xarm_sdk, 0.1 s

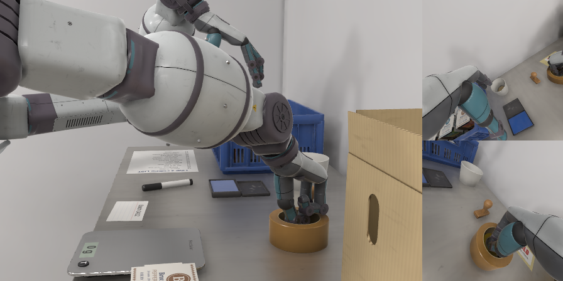R 848 -189 28, 3 1 -100, 86 51 3, 0, tips 21 51 152, 25 65 155, 8 54 88. L 752 133 279, 0 0 -100, -100 0 0, 119, tips 21 13 152, 30 -130 154, 6 -130 154. Camera 611 -990 361, 9 98 -20, 100 -9 -1
right.set_servo_cartesian([848.4, -188.9, 28.1, 178.0, 0.3, 120.3])
right.set_gripper_position(0)
right.move_thumb(20.9, 51.2, 152.2)
right.move_index(25.0, 64.6, 155.0)
right.move_middle(8.5, 54.3, 87.8)
left.set_servo_cartesian([752.4, 132.6, 278.6, -180.0, 0.0, -90.0])
left.set_gripper_position(850)
left.move_thumb(21.4, 13.5, 151.9)
left.move_index(29.9, -129.6, 153.6)
left.move_middle(5.8, -130.1, 154.5)

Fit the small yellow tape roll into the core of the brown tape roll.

right.set_servo_cartesian([848.6, -189.1, 25.5, 178.0, 0.3, 120.3])
right.move_thumb(21.8, 49.7, 152.7)
right.move_index(25.0, 64.0, 154.9)
right.move_middle(8.5, 54.4, 87.4)
left.set_servo_cartesian([753.3, 132.6, 278.0, -180.0, 0.0, -90.0])
